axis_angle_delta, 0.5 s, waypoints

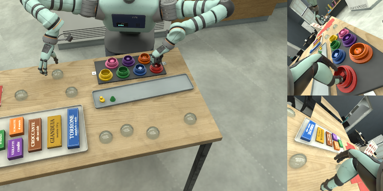R 595 -340 931, 0 0 -100, 90 -43 0, 71, tips 13 -3 105, 18 81 106, 4 81 105. L 453 156 848, 0 0 -100, -51 86 0, 9, tips 13 -25 105, 12 -56 106, 5 -37 59. Base. Camera 1514 69 1822, -65 2 -76, -1 100 3

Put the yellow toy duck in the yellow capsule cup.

right position: 0.0 0.0 0.0; index: 0.0 0.0 0.0; middle: 0.0 0.0 0.0
left position: 0.0 0.0 2.3; gripper: 0.9; thumb: 0.0 0.0 0.0; index: 0.0 0.1 0.0; middle: 0.0 0.0 0.2
